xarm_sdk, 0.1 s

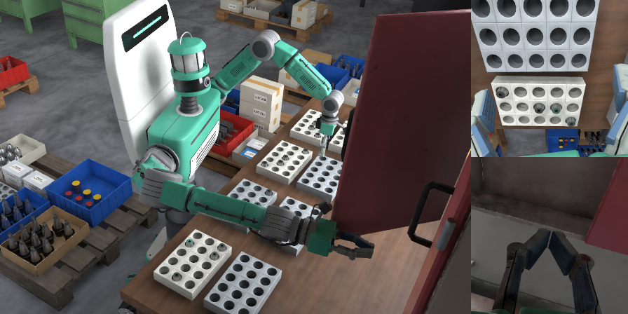R 750 -601 1304, 100 -3 0, -3 -100 0, 3. L 543 224 990, 0 0 -100, 0 -100 0, 116. Base. Camera 670 -1402 2100, -24 77 -60, 94 33 4
right.set_servo_cartesian([749.5, -601.4, 1303.6, -10.2, -89.8, -171.7])
right.set_gripper_position(21)
left.set_servo_cartesian([543.3, 223.7, 989.8, -179.9, 0.2, 0.0])
left.set_gripper_position(850)
base.move(0.0, 0.0, 0.0)

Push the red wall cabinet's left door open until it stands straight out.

right.set_servo_cartesian([718.9, -566.8, 1301.4, 124.9, -89.6, 54.7])
right.set_gripper_position(47)
left.set_servo_cartesian([543.4, 223.8, 989.7, -180.0, 0.1, 0.0])
base.move(-0.1, -0.1, 0.0)
